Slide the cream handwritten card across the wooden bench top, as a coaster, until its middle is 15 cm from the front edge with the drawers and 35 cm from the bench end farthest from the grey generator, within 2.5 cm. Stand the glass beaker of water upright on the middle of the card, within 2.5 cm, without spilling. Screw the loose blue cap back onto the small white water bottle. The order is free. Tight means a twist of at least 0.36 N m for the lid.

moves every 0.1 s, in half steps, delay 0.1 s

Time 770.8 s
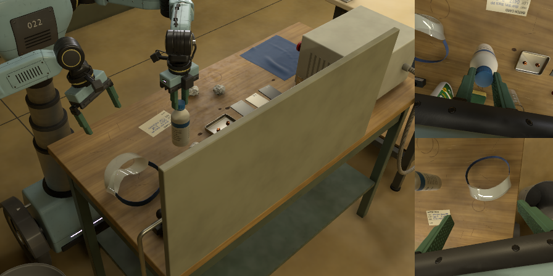C543 R432719501533594494449513415110e345683477 L480728529500600499572500570029e475680604

R550538538489470464500 L472490503500490500500e501488504
R548538539489470464500 L487496502500496500500
R546538541489470464500
R548534539489470464500
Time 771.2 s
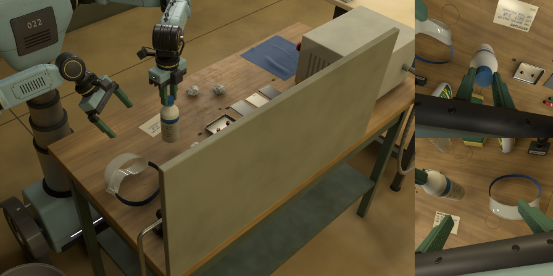C543 R443728509558581497474515405110e344693478 L473726530500600500565500576029e475678604

R546536541489470464500
R546536541489470464500
R545536539487470465500
R541534537488472467500
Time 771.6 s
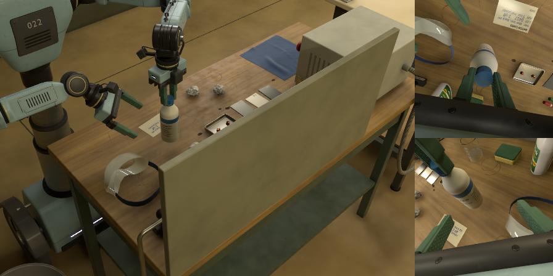C543 R453735519578563507501511401110e344704480 L473725529500600500565500576029e475678604

R534530534491476470500
R525520524492482479500
R515514514496490488500
R507506507498496494500
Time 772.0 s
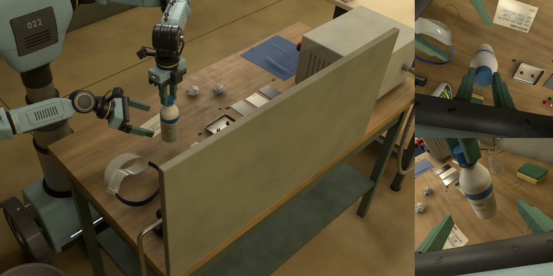C543 R461741526587546518520501402110e345712484 L473725529500600500565500576029e475678604

hold
hold
hold
R507504500
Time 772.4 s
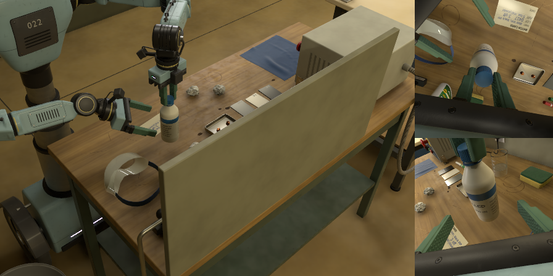C543 R462742527588544519522499402110e345714484 L473725529500600500565500576029e475678604

R516506501
R529510506
R540516508
R546520509
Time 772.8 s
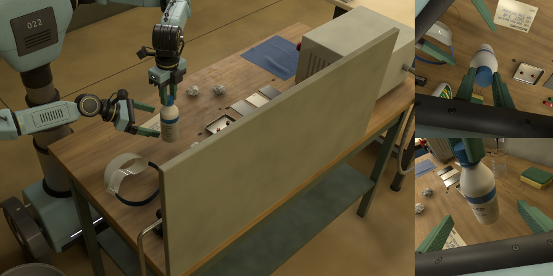C543 R465744527588544519522499402110e349714486 L473725529500600500565500576029e475678604

R547520508
R540518508500500500500
R532514507
R520508503
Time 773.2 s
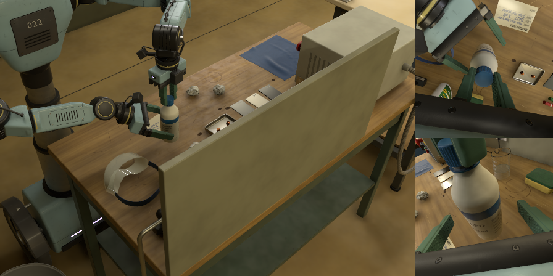C543 R475748529588544520522500402110e357713492 L473725529500600500565500576029e475678604

R511504502
hold
hold
R500500500500500500460
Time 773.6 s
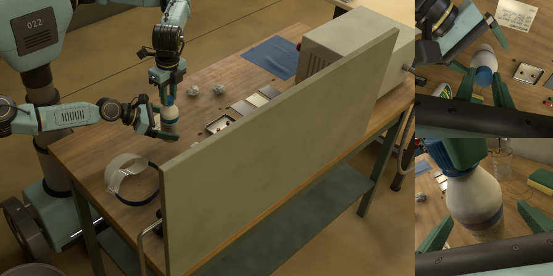C543 R478749530588544520522500402110e360713495 L473725529500600500565500576029e475678604

R500500500500500500460
R500500500500500500460
R500500500500500500460
R500500500500500500460
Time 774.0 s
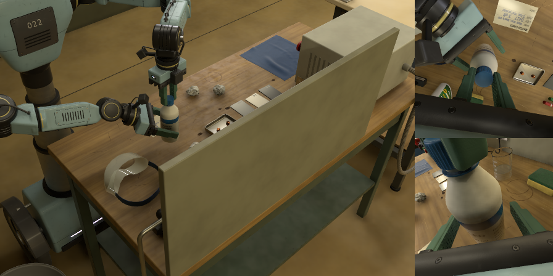C543 R478749530588544520522500402072e360713495 L473725529500600500565500576029e475678604

R498500501500500500460
R498500501500500500490
R500500500500500500490
R500500500500500500490
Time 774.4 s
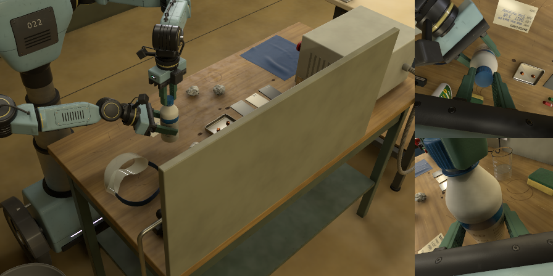C543 R478749530588544520522500402057e360713495 L473725529500600500565500576029e475678604

hold
hold
hold
hold
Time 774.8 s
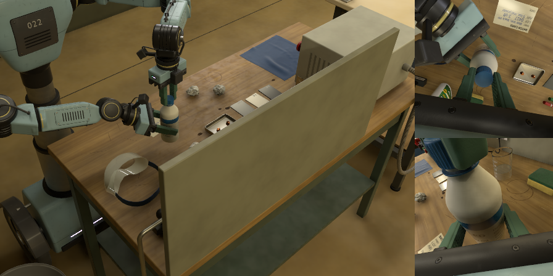C543 R478749530588544520522500402057e360713495 L473725529500600500565500576029e475678604

L500498500500506500500
L500498500500516500500
L500498500500526500500
L500498500500532500500
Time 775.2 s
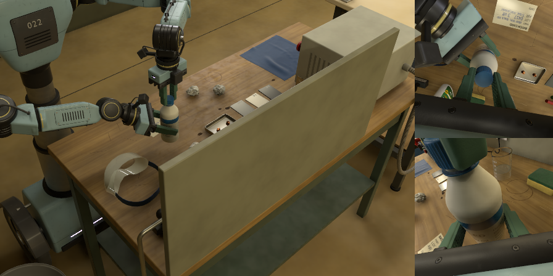C543 R478749530588544519521500402057e360713495 L473725529500600500569500572029e475678604

L500500500500534500500
L498500501500536500500
L498498501500530500500
L498498501500522500500
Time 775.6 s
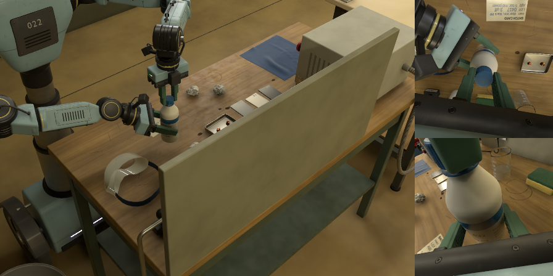C543 R478749530588544518520500402057e360714495 L473725529500600500584500554029e475679604

L500498500500514500500
hold
hold
L500498500499502498500
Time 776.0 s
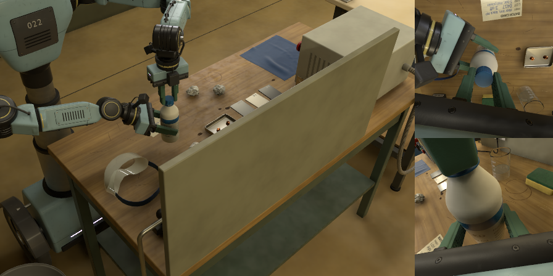C543 R478749530588544518520500402057e360714495 L473725529500600500588500547029e475679604

R498500501502496499540 L500498500499500498500
R498500501502496499540
R498500501500498500540 L501498502498500501500
R498500501500498500529
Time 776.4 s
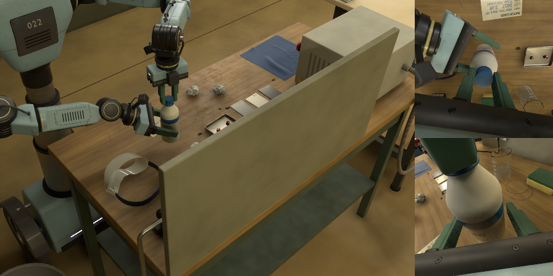C543 R478749530588544519521500402081e360714495 L473725529501600500588499547029e475679604

L498500501500498500500
hold
R499498498
R492494499
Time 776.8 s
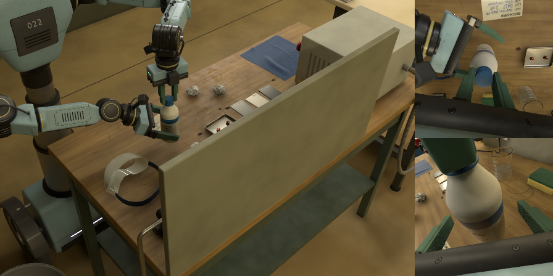C543 R478749530588544520522500402110e360713495 L473725530500600500588500547029e476679604

R479488498 L503498500
R459480490 L510502497
R441472486 L522506496500504500500
R428468485 L538516495500508500500
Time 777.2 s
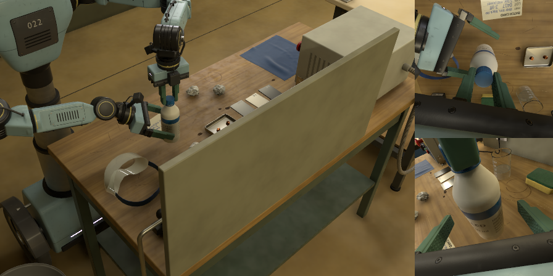C543 R473747529588544520522500402110e355713491 L474726529500600500588500547029e475679604

R421470485 L551524493500512500500
R417476483 L550532491499510498500
R416478482 L540538494499506498500
R420482484 L520540498500504500500e498514494
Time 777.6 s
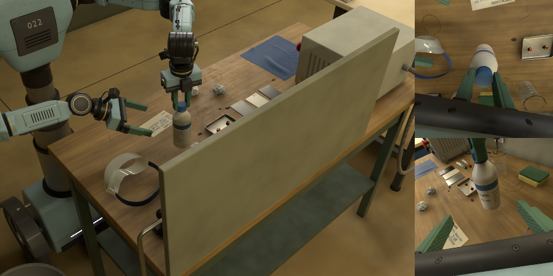C543 R454740524588544520522500402110e336712480 L485732528500600500591500541029e475683602

R429486487 L507536500e499510496
R449490490 L502528499e500510503
R468496493 L500520500e500506500
R486496498 L500510500e500504500
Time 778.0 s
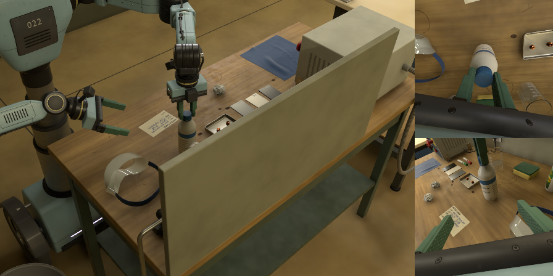C543 R441737522588544520522500402110e326711476 L487739528500600500592500539029e475685602

L500504500
hold
L500502500
hold
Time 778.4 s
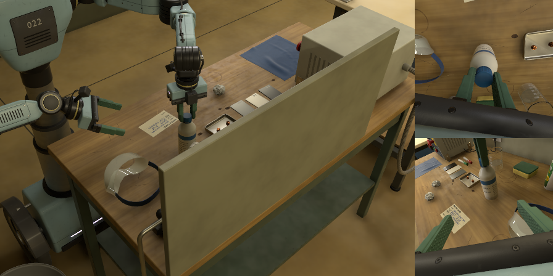C543 R439737521588544520522500402110e324711476 L487741527500600500592500539029e475685602

R500500500
hold
L501500502
L501500502500500500530
